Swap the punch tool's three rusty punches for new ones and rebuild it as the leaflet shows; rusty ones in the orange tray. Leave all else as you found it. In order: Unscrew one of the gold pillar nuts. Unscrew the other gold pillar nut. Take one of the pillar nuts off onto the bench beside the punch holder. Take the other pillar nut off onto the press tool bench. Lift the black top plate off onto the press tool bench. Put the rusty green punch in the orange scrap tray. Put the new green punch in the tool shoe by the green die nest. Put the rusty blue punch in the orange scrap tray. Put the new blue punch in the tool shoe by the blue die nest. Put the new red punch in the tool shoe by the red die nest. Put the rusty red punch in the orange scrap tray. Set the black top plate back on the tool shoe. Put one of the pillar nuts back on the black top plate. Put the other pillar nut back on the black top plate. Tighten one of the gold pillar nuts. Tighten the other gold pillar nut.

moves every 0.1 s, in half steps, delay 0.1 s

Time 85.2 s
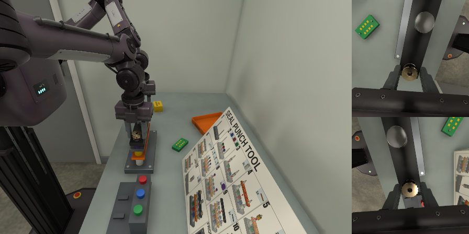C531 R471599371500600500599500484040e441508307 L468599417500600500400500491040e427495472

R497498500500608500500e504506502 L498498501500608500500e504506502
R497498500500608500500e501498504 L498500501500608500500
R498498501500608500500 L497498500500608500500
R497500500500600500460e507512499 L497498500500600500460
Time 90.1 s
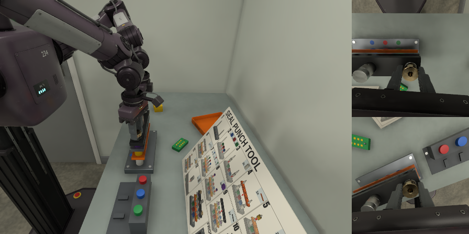C531 R471598372500600500471500404031e432491316 L468598418500600500504500600031e433509480

hold
R494476492 L494476502502502499500e487474498
R484456484500502500500 L484456509502504499500e473456502
R459468464500508500500 L455468527500512500500e462472529
R437492444500512500500 L429492549500522500500e454496557
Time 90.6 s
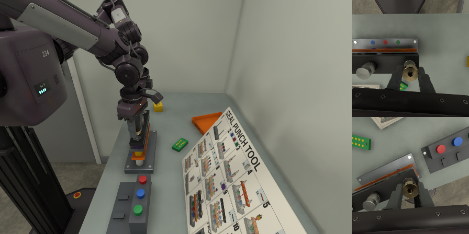C531 R470594370500600500471500404031e429489314 L467593419500600500505500600031e429504480

R428510433500514500500e471514425 L420510560500526500500e450510568
R426524431498514501500e485538414 L419524563500524500500e452520567
R437548438498514501500e503566417 L429548555501522502500e462528558
R449570446500512500500e519584429 L441570545501520502500e475538542
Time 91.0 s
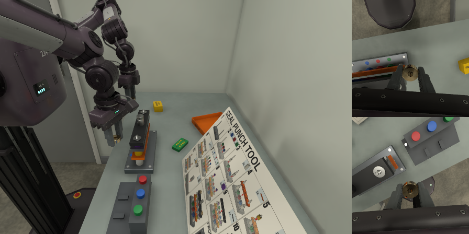C531 R453596355501600500460500408031e423496292 L449596433501600499525500597031e416507498

R466588463e535590455 L461588528501514502500e502552527
R482598481500504500500e544588481 L479598512
R491604492e547582503 L492604506500502500500
R496602498499500498500e544568512 L497600503e533572499
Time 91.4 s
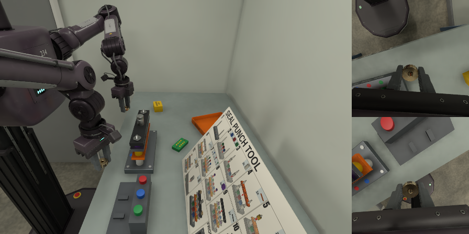C531 R447614348500600500456500410031e428511285 L442614438500600500533500594031e418515501

R497586500e535564510 L496584501e525578505
R498564501e522556505 L497566500
R497544500e514536504 L499546498e512540498
R496530498500500500519e511520507 L496530498500500500519e504538502
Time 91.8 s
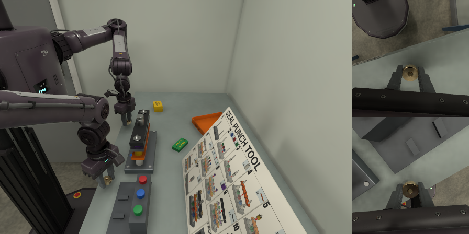C531 R447634348500600499456499410031e436525287 L442633438500600500533500594031e424529501

R497516500e507508505 L497516500
R498506501
hold
hold
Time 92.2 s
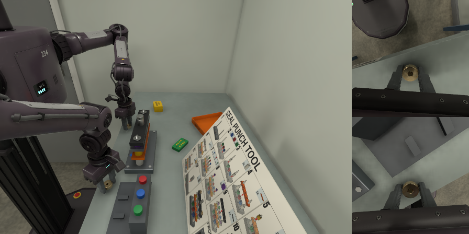C531 R447638348500600499456499410043e437528288 L442638438500600500533500594035e424534501

hold
hold
hold
R499468498 L498468501
R499436498 L497434500
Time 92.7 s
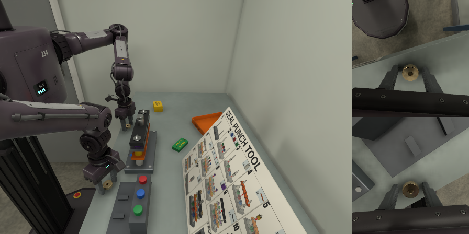C531 R447638348500600499456499410050e437528288 L442638438500600500533500594050e424534501

R497412500503502500500 L496410498
R499400498501510502488 L497396500e475450508
R509410489500544500500 L499390498e473426499
R520430480500578500500 L502392496500502500500e469414492
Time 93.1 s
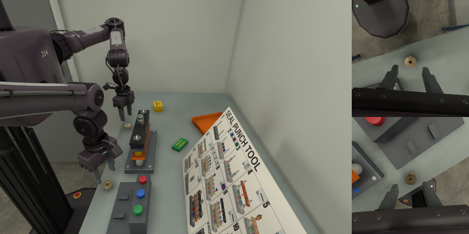C531 R447620348500600500453500412050e431520283 L442619438500600500533500594050e419526504

R526454475498596501500 L508394485500512500500e475412477
R529474473498602501500 L518400469501524502514e490418464
R529488473500604500500 L533418446501540502500e518434443
R529494473500606500500 L543440427500556500500e535440426
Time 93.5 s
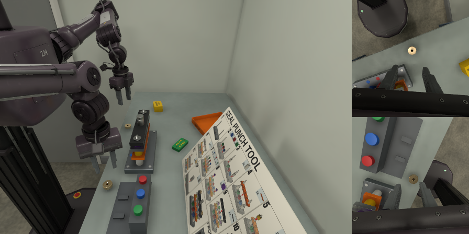C531 R453609343500600500408500462038e425518279 L444596435501600500542500591050e414507500

R529498473500606500500 L553464414500566500500e546450412
R528500474499604498500 L557484410500572500500e555466404
R526500472497604500500 L557496410500572500500e554480402
R526498475500604500500e496492501 L556500411500572500500e547488400
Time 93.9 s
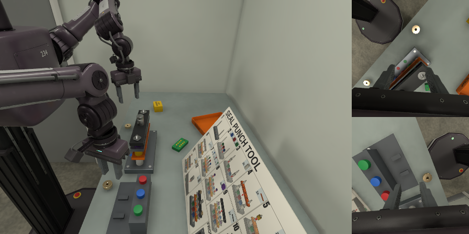C531 R459609337500600500409500540038e423520276 L455587417500600500580500561064e423496481

R528498477500604500500e496490501 L553510416499568498500e539496404
R526496475499604498500 L546522424499560498500
R526498475499604498500 L530544451499540498500
R526498475500606500500e503508500 L514562480499520498500
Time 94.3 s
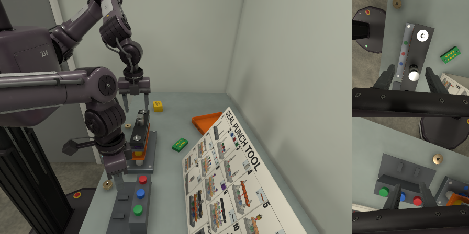C531 R467609330500600500475500597038e421521275 L468591396500600500600500510064e433496457

R526498478500606500500e504506502 L505564496
R527498480498604501500e507508502 L500552503499500498460
R528498477498604501500e508506504 L497530505499500498460
R528498474499604498500e505494506 L497510503499500498460
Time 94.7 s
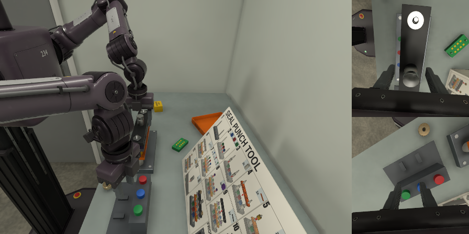C531 R472609325500600500544500590038e422522274 L470603394500600500600500504064e437501455

R525498474499604498500e506494508
R525496477500600500500e508500506 L496498501500500500460
R521498482500582500500e509500508 L497498503500500500490
R514498488500558500500e508502506 L497498503500500500490
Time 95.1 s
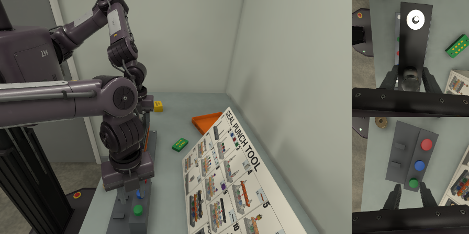C531 R479609319500600500595500531038e422522275 L470604394501600500600499504048e437502456

R506496495500530500500e507502505 L497498503500500500490
Re507502505
hold
R496500501499500498500
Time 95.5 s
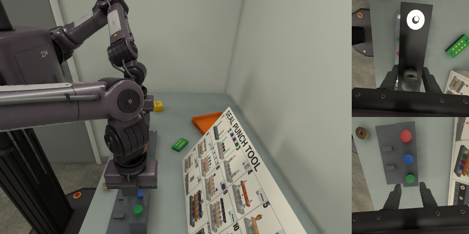C531 R481609317500600501600500504038e422522275 L470604394501600500600499504048e437502456

hold
R498498501
hold
hold
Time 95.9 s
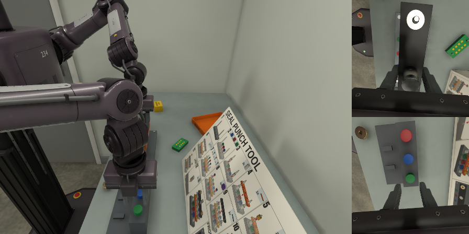C531 R481609317501600500600499504038e422522275 L470604394501600500600499504048e437502456

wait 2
R497498503
L495498504
R497498505
hold
R497496503
hold
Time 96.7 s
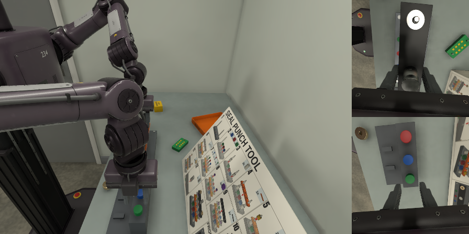C531 R481609317501600500600499505038e422522275 L470604394501600500600499505048e437502456

hold
L495490504
L495482504
L495474504
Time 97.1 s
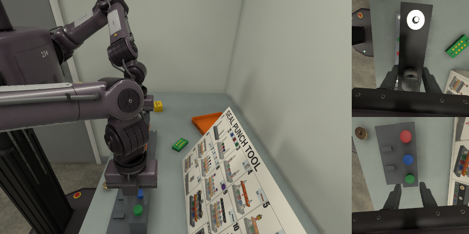C531 R481609317501600500600499505038e422522275 L470604395500600500600500505048e437502456

L495472504
L495468504
L500462503
L506456513
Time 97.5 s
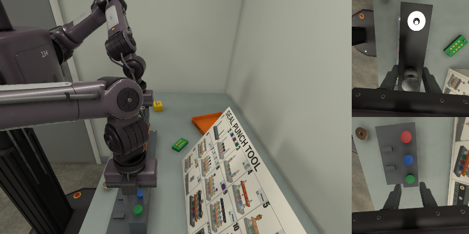C531 R481608317501600500600499505038e422522275 L469598395500600500600500504048e435500457

L513458528e483478511
L524472553e484484521
L532488575e489496533
L536494582e490504535
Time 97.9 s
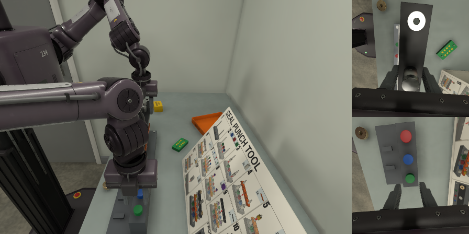C531 R481609317501600500600499504038e422522275 L474592403500600500600500504048e432496461

L536496582e490502529
L536496580e494506526
L535494578e501518533
L534494581e505530537
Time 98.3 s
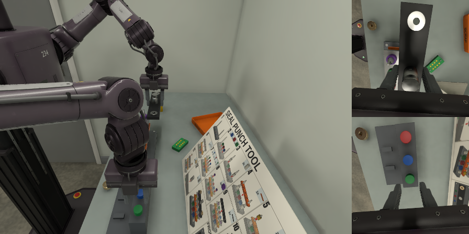C531 R481609317501600500600499505038e422522275 L483592421500600500600500504048e429496470

L536496582e506530532
L534506581e504520520
L533518574e509520514
L524546553e520544514
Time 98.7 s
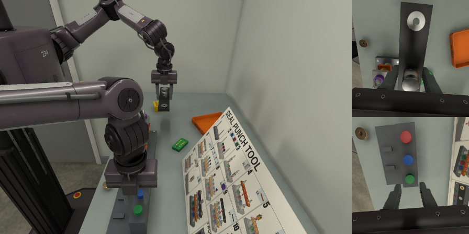C531 R481609317501600500600499505038e422522275 L491594439500600500600500504048e429502478

L513574534e527558514
L503592516e530568511
L500596503e529570507
L496598498e528576502
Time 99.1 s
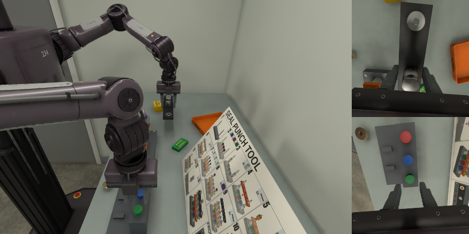C531 R481609317501600500600499505038e422522275 L495615445500600500600500504048e435517482

L496594498
L496578498
L497558497
L497538500
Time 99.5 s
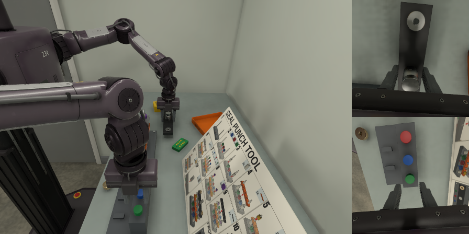C531 R481609317501600500600499505038e422522275 L495632445500600500600500505048e438527482

L497528500500500500516
L497514500
hold
hold
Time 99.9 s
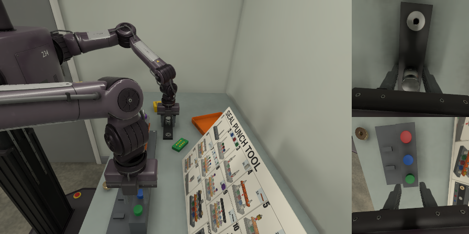C531 R481609317501600500600499505038e422522275 L495638445500600500600500504054e439531481

hold
hold
L497502500
hold
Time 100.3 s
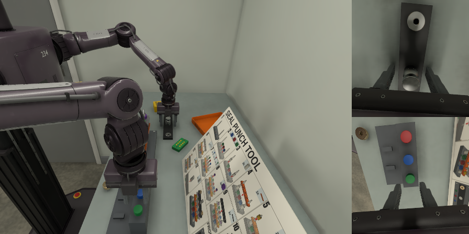C531 R481609317501600500600499505038e422522275 L495637445500600500600500504064e439531481

hold
hold
L497468503
L497434503
L498410501
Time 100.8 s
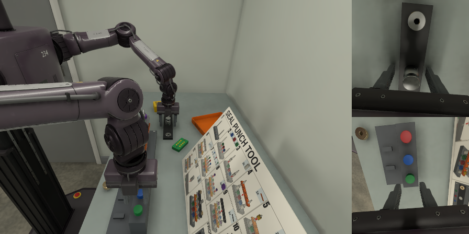C531 R481609317501600500600499505038e422522275 L495635445500600500600500505064e439530482

L497398500
L497392500
L493392495500502500472
L483400480500512500500e487448488
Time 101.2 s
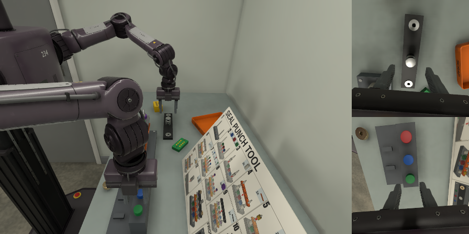C531 R481609317501600500600499505038e422522275 L495613445501600500600499504064e435520484

L469414460501526502500e487438475
L454444437501538502500e491448471
L444472419500548500500e500470472
L441490411500552500500e507482471
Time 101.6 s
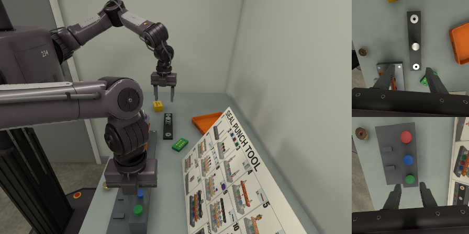C531 R481609317501600500600499505038e422522275 L488595436501600500599499486064e431508481

L438498411498552501500
L438502411498552501500
R497504503 L442508418500550500500
R496526501 L457530440500538500500
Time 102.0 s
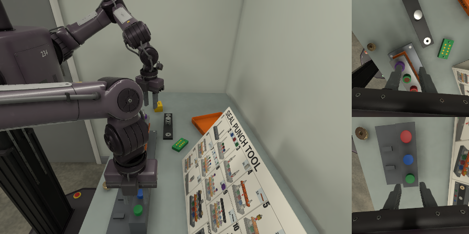C531 R481609317501600500600499505038e422522275 L475594416500600500586500448036e432504475

R496548501 L473552465498522501500
R498554504 L488560486
R500548506500500500462 L497552500500502500464
R497528503 L498528504
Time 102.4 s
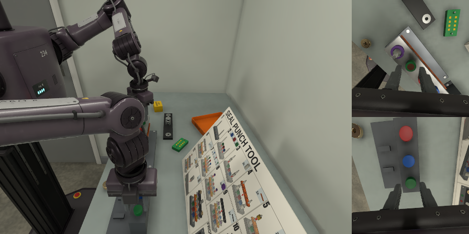C531 R481618317500600500600500504038e424525275 L469604407500600500574500433036e437508469

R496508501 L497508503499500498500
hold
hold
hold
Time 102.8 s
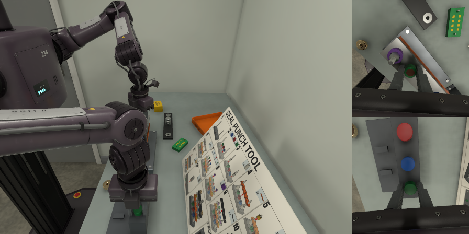C531 R481622317500600500600500504025e425527276 L469608407501600500574500433024e438510469

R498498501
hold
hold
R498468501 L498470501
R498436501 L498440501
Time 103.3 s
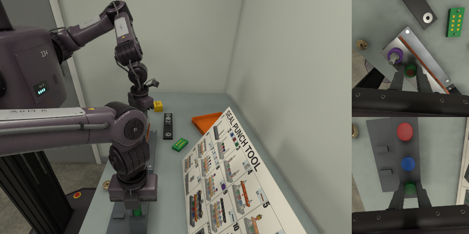C531 R481621317500600500600500504024e425527276 L469608407500600500574500433024e438510469

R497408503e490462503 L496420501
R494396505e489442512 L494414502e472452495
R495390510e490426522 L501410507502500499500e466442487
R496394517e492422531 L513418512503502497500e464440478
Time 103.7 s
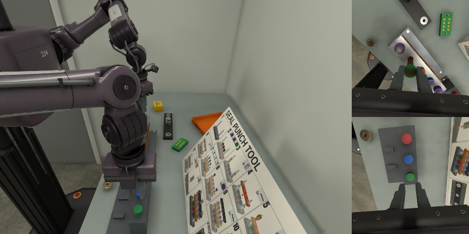C531 R481601318501600500600499504014e421519275 L469590407501600500574499432024e433502470

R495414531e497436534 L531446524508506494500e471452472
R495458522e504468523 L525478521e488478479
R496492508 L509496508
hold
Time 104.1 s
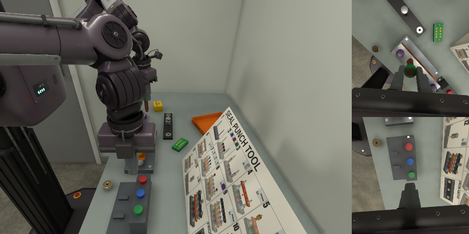C531 R480586322501600500600499504000e419506280 L473581410504600504572500431024e427492466

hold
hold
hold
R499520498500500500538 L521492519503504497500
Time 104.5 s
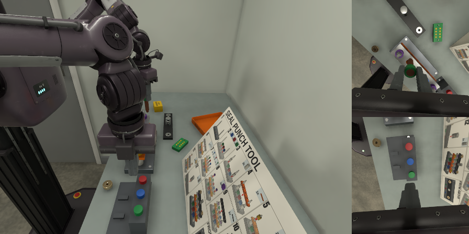C531 R480587322500600500600500504000e419506280 L474581410504600504572500431024e427492466

R499542493 L548492535508508494500
R501552489 L568508547512510487500
R501552489 L579526556516512481500
R499550490 L583538561518514477500
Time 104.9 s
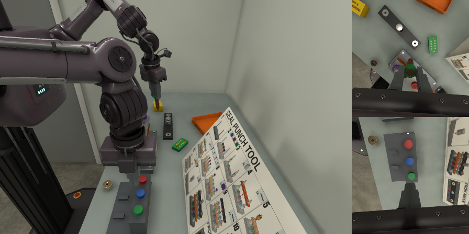C531 R480596320500600500600500504006e420510279 L486582418511599510567500426024e427492464

R499550493 L583544561519514476500
R498552494e513514502 L583548558521514475500e535540494
R496552495e514516504 L582550557519514473500e538554507
R499550498e517528501 L580550555516514473500e536560514
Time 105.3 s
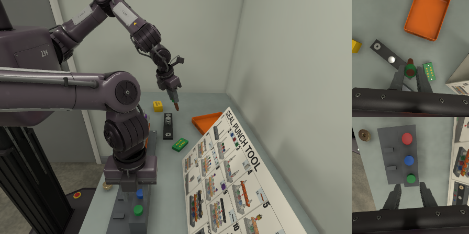C531 R481609318500600500600500505038e422515278 L507593432532592523558500419024e435500463

R498552501e517538499 L582548557516516473500e535570523
R497548503e517538499 L582548554516516473500e532578528
R496542501499500498462e514534498 L582548554515514471500e526582528
R498524501e510522502 L580546555515514471500e520584530
